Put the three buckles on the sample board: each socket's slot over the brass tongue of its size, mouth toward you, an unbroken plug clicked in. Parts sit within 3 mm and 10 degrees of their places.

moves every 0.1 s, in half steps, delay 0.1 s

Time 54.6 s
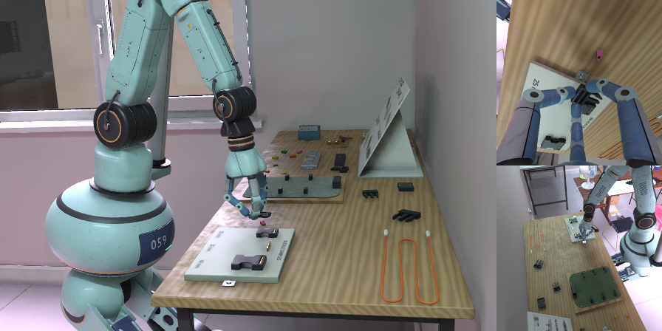C513 R495606583511599498597489480025t500485642i522507645m478507644e451470611

R458514469498494501500
R468516471
R478518473
R489516478
R500512487
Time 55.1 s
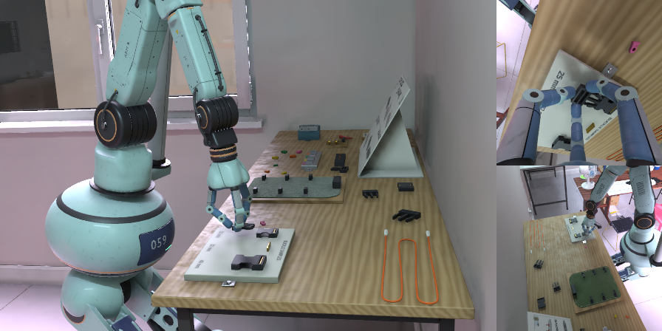C513 R488610575511599498598489483025t500485642i522507645m478507644e452472607

R503510492
R503508496
hold
hold
hold
R501504502
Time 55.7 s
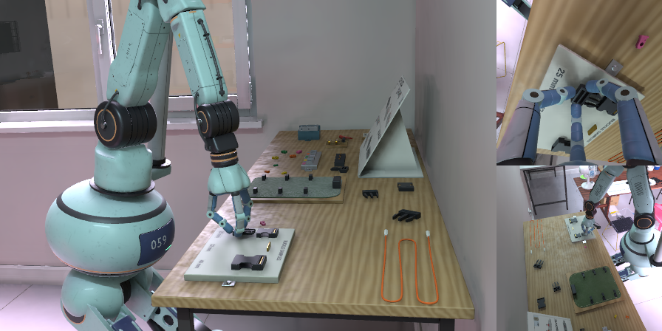C513 R488612574511599498598489483025t500485642i522507645m478507644e454473605

hold
R501504502
R504504503
R505502502
R506502499
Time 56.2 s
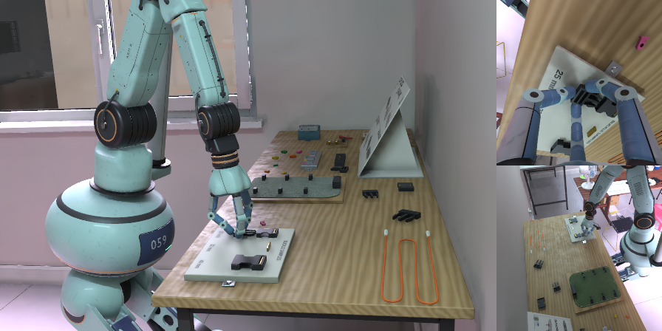C513 R489613575511599498598489483025t500485642i522506644m477507644e455473605

R506502499
R508502498
R510502497
R510500497
R508500498
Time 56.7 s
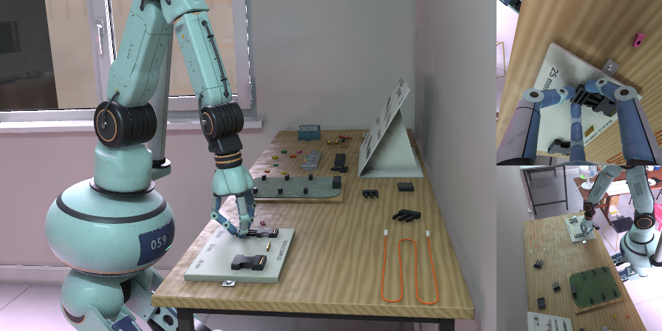C513 R491613575510599498598489483025t500485642i522506644m477506644e455474604

hold
R502500499
R502500499
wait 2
R502500499
hold
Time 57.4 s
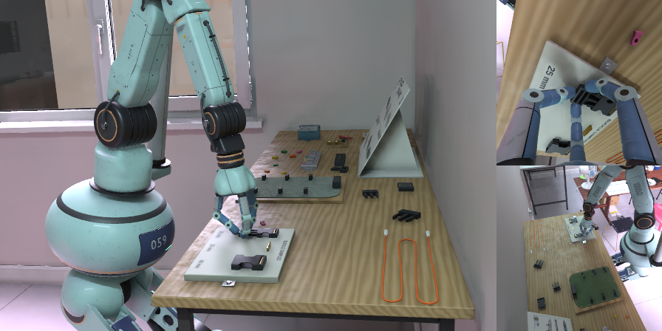C513 R492613574511599498598489483025t500485642i522506644m477506644e456474604

R504500498
R504500498
R506500499
R506500499
R506500499
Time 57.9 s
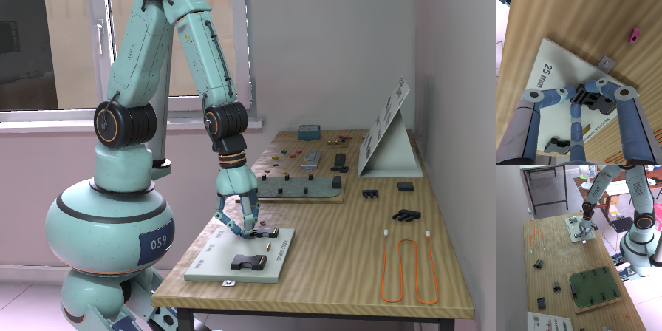C513 R493613574511599497598489483025t500485642i522506644m477506644e456474604

R506500499
R506500499
R504500500
R504500498
hold
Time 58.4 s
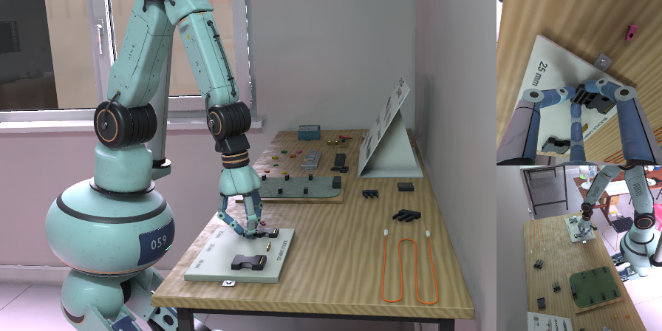C513 R495613574511599497598489483025t500485642i522506644m477506644e457474604

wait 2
R502500499
R504500498
R504500500
R504500500
R506500499
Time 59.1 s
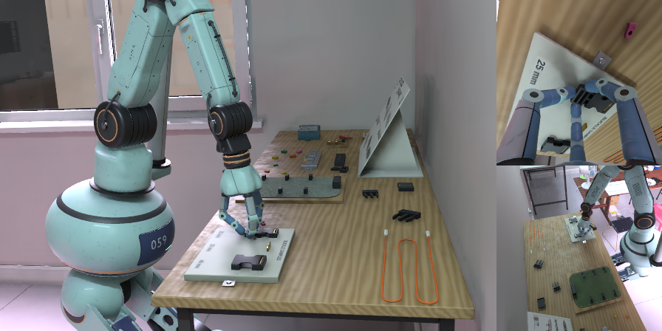C513 R495613573511599498598489483025t500485642i522506644m477506644e457475604

R506500499
R506500499
R506500499
R506500499
hold
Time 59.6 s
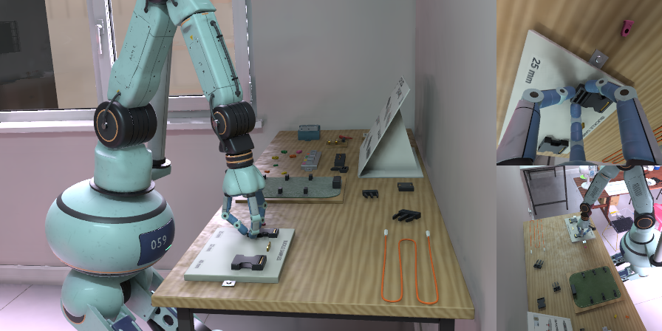C513 R497613573510599498598489483025t500485642i522506644m477506644e458475603

R505500497
hold
Rm515500495
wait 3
R502500499
R497498499
hold
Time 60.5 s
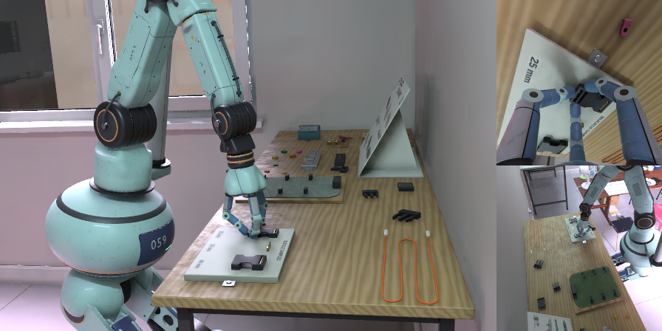C513 R497613573510599498598489483025t500484642i522505644m478505644e458475603

R496500500
Rm514499495
R496500500
hold
Rm514498495
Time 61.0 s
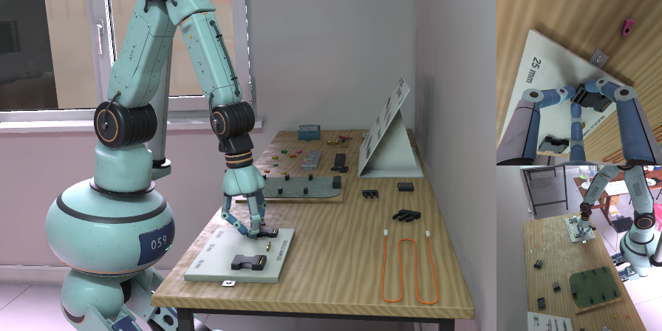C513 R496613573511599497598489483025t500485642i523506645m478507645e458475604

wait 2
R501500502t500498501i489497496m511497496
R504502500t500490503i497502499m503502499
Rt500481504i507508501m492508501
Rt500479504i510513502m489510502
R500502500t500479504i511511502m488511502
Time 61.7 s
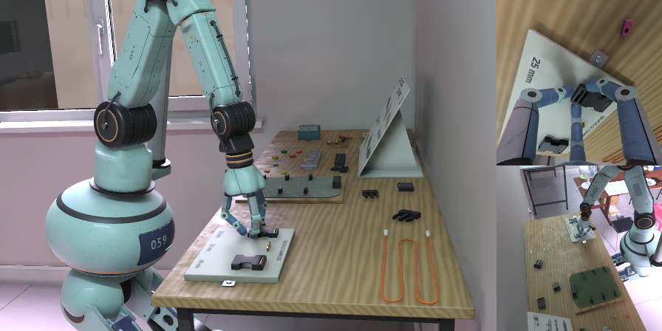C513 R497612573511599497598489483035t500477643i525510645m475510645e458475604

Rt500481504i506507501m494507501
Rt500482504
Rt500482504i500501500m501501500
Rt500482504
Rt500482503
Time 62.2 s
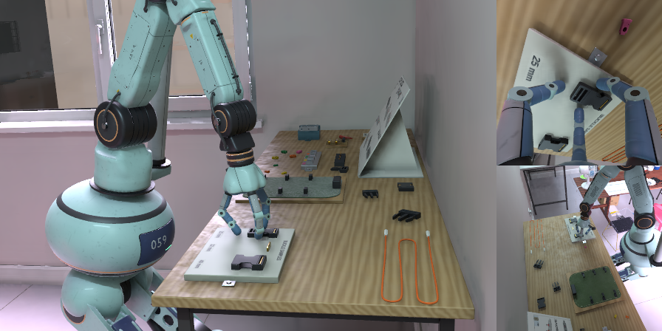C513 R497612573510599497598490483057t500466645i533519647m467519647e457475604

Rt500483503
R498506501t500483503
R498502501
R499496503502500499500
R499488503501500502500
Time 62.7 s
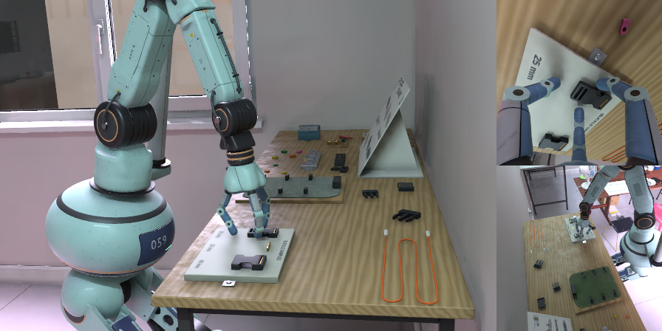C513 R497611573509600498598490483065t500454648i533519647m467519647e457474604

R503478501501500506500t500501500
R501474502503500510500t500511499
R500480500503500510500t500513499
R501488497502500508500t500510499
R501492497501500506500t500505499
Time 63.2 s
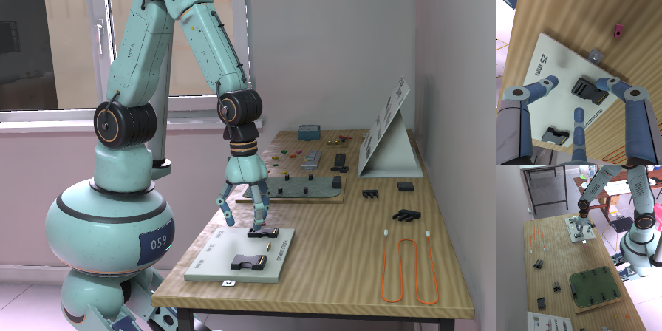C513 R497606573502600500598498483062t500459647i533519647m467519647e455473606

hold
R500498500
hold
hold
R507494505501502502500t500501500i499499500m501500500
R517488512501504502500t500505499i494496499m506497499
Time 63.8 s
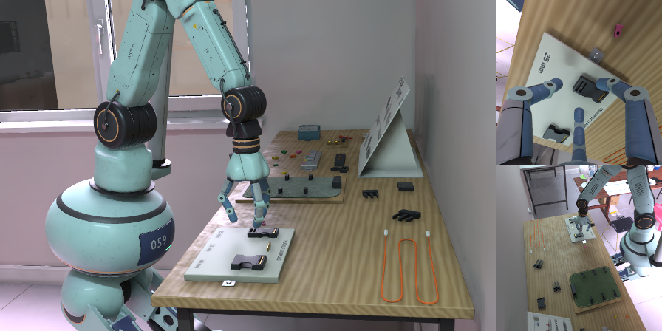C513 R497605573500600500598500483060t500463647i533519647m467519647e455473607

R528484520500508500500t500501500i499499500m501500500
R537482524500512500500t500506499i493496498m507496498
R547482532500516500500t500499500i501501500m499500500
R554482538500520500500
R557486539500522500500
